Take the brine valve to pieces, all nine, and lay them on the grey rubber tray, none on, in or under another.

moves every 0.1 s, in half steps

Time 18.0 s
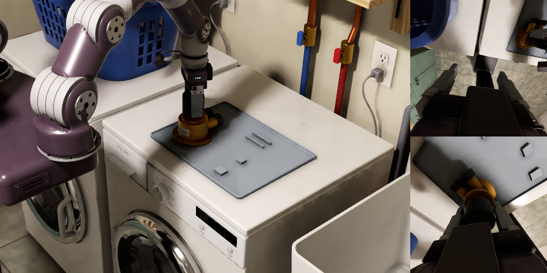C534 R497738634500600500512500401067e469632592 L439690664500600500565500424094e393599625

R498498499500610500500
R499498497500612500500
R499498497500586500500
R499498497500540500500
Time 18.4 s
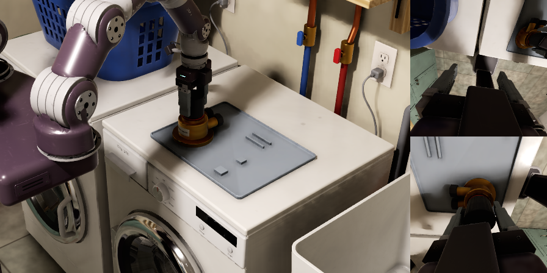C534 R497738634499600500440500420067e469632592 L439690664500600500565500424094e393599625

hold
hold
R498498499501500498460
R498498499501500498460
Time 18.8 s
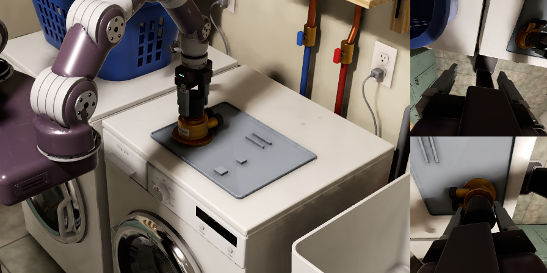C534 R497738634500600500436500423065e469632592 L439690664500600500565500424094e393599625

R499498497500500500460
R501498498500500500490
R501498498502474501490
R501498498500430500490
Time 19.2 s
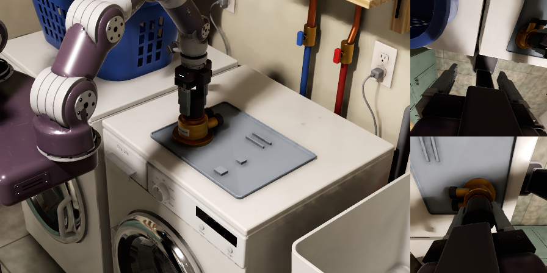C534 R496738634500600500438500422058e469632592 L439690664500600500565500424094e393599625

R501498498500400500500e504496506 Le502502501
R501498498500390500500
R501498498500386500500
R500498500500386500500
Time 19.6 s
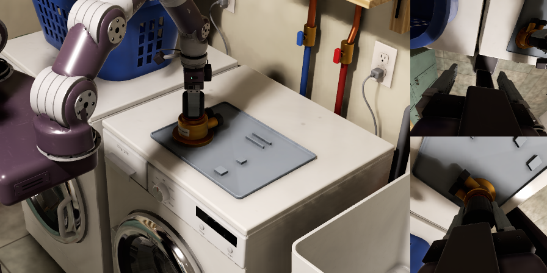C534 R496738634500600500506500400058e470631592 L439690664500600500565500424094e393599625

R500498500500386500500
R500498500500388500500
R500498500500386500500
R500498500500388500500
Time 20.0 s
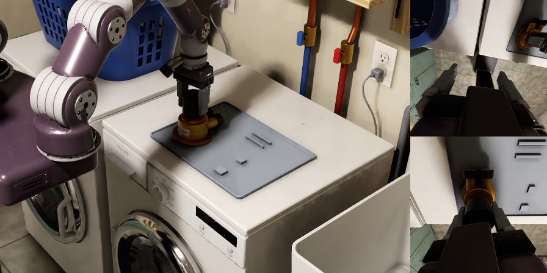C534 R496738634500600500584500446058e470631592 L439690664500600500565500424094e393599625

R500498500500386500500
R500498500500388500500
R500498500500388500500
R499498502500386500500
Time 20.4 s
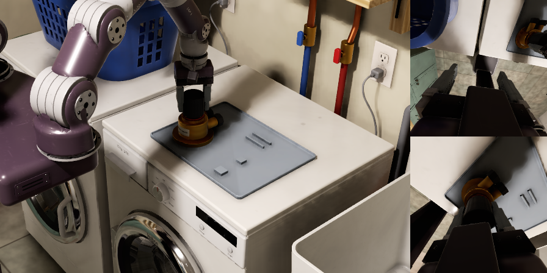C534 R496738634500600500596500527058e470631592 L439690664500600500565500424094e393599625

R499498502500390500500
R497498501500388500500
R497498501500388500500
R497498501500388500500
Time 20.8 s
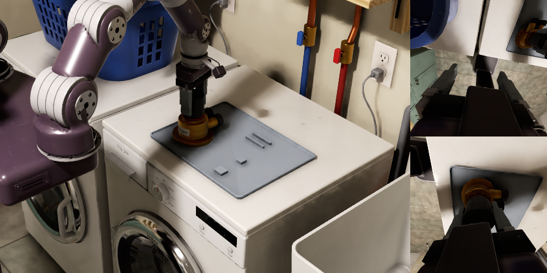C534 R496738634500600500545500589058e470631592 L440690664500600500565501424094e393599625

R497498501500386500500
R498498499500388500500
R498498499500388500500
R498498499500388500500
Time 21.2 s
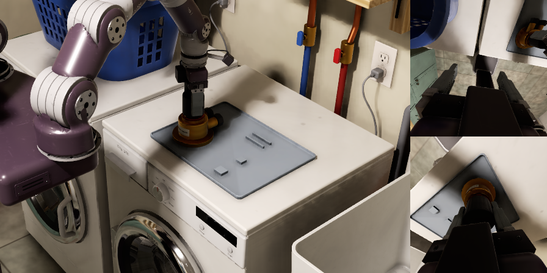C534 R496738634500600500463500593058e470631592 L439690664500600500565500424094e393599625

R498498499500414500500
R498498499500458500500
hold
hold
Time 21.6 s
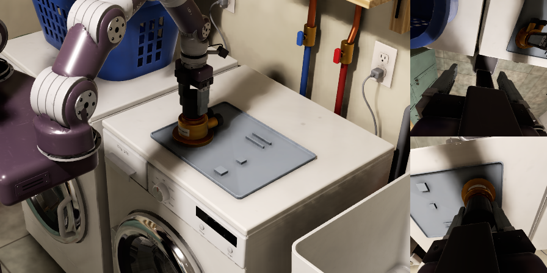C534 R496738634500600500431500572058e470631592 L439690664500600500565500424094e393599625

R498498499500500500514
R498498499500500500509
R498498499500508500500
R499498497500546500500
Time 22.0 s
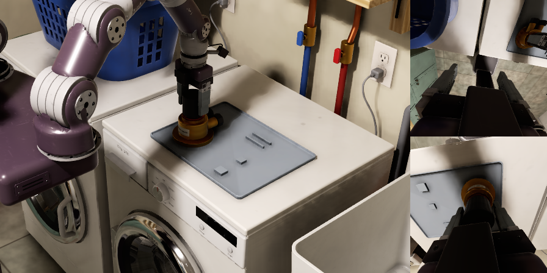C534 R496738634500600500432500573067e469631592 L439690664500600500565500424094e393599625

R499498497500588500500
R499498497500606500500
R499498497500610500500
R499498497500612500500
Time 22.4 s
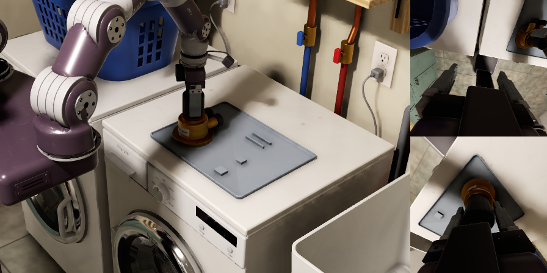C534 R496738634500600500498500600067e470631592 L439690664500600500565500424094e393599625

R498498499500612500500
R498498499500612500500
R499498497498610499500
R499498497498610499500
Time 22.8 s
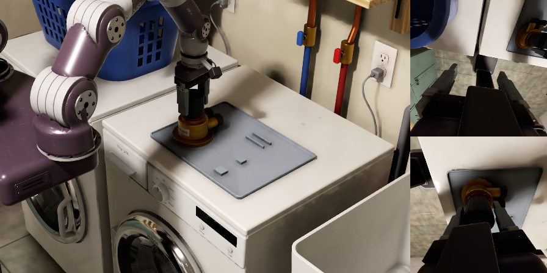C534 R496738634500600500573500568067e469631592 L439690664500600500565500424094e393599625

R499500497500612500500
R499500497500610500500
R499498497500610500500
R498498499500610500500
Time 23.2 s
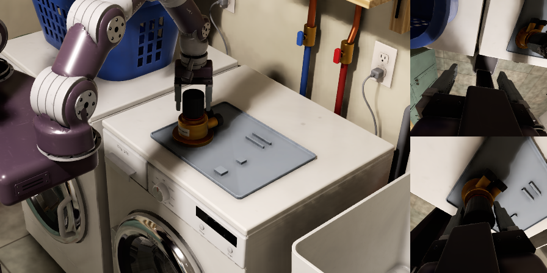C534 R496738634500600499600500491067e469631592 L439690664500600500565500424094e393599625

R498498499500610500500
R498498499500610500500
R501498498500610500500
R501498498500612500500
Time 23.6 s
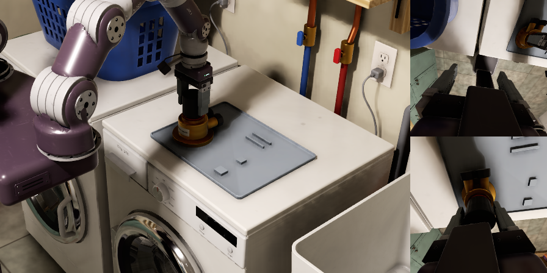C534 R496738634499600499561500421067e469632592 L439690664500600500565500424094e393599625

R499498497501610498500
R498498499501610498500
R498498499500610500500
R499498497500610500500
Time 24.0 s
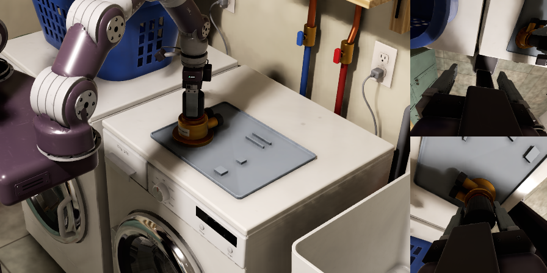C534 R496738634500600500482499402067e469632592 L439690664500600500565500424094e393599625

R499498497500604500500
R499498497502566501500
hold
R499498497501502498500
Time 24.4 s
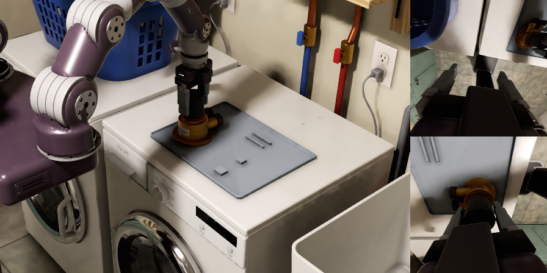C534 R497738634499600500437500422067e470631591 L439690664500600500565500424094e393599625

R498500499501500498460
R498500499500500500460
R500498500500500500460
R500498500500500500490
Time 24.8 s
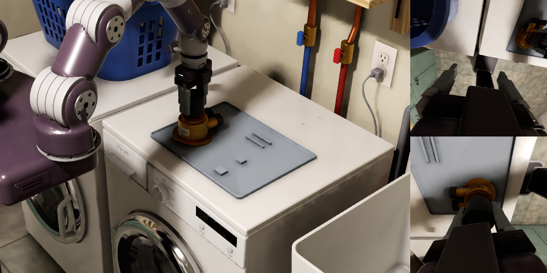C534 R496738634500600500437500422057e469631592 L439690664500600500565500424094e393599625

R500498500500492500490
R500498500500452500490
R500498500500412500500
R500498500500392500500
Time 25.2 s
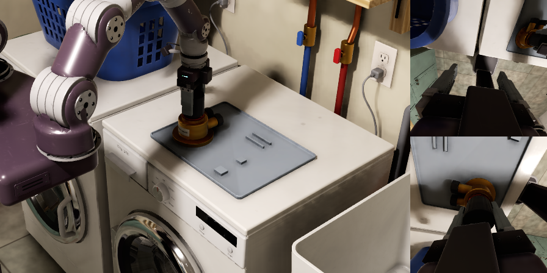C534 R496738634500600500466500406057e469631592 L439690664500600500565500424094e393599625

R500498500500388500500
R500496500500386500500
R500496500500386500500
R500496500500388500500
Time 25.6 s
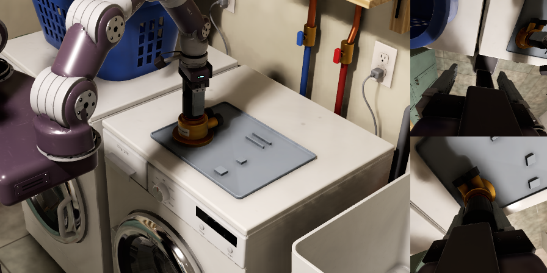C534 R496738634499600500547500412057e469631591 L439690664500600500565500424094e393599625

R500496500500388500500
R500496500500388500500
R500494500500386500500
R500494500500388500500
